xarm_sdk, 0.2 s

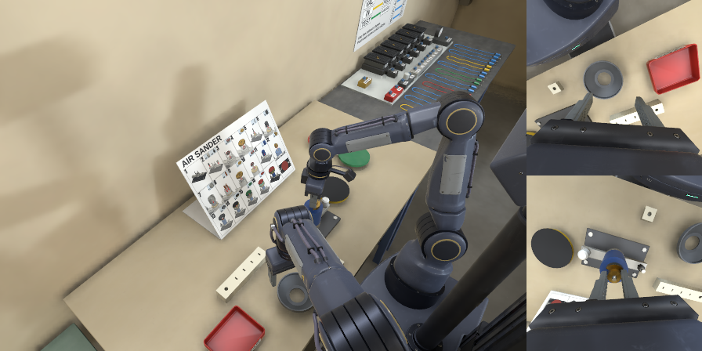R 405 -116 155, 0 -1 -100, -35 94 -1, 24. L 320 132 150, 0 0 -100, 48 88 0, 77. Base. Camera 89 508 969, 44 -54 -72, -77 -63 -1
right.set_servo_cartesian([404.9, -115.7, 155.3, -179.7, -0.2, -159.6])
right.set_gripper_position(186)
left.set_servo_cartesian([319.7, 132.3, 150.3, -179.9, -0.1, 151.4])
left.set_gripper_position(597)
base.move(0.0, 0.0, 0.0)

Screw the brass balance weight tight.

right.set_servo_cartesian([405.0, -116.0, 151.7, -179.9, 0.2, -187.1])
right.set_gripper_position(101)
left.set_servo_cartesian([319.5, 132.5, 150.1, -179.8, -0.1, 151.4])
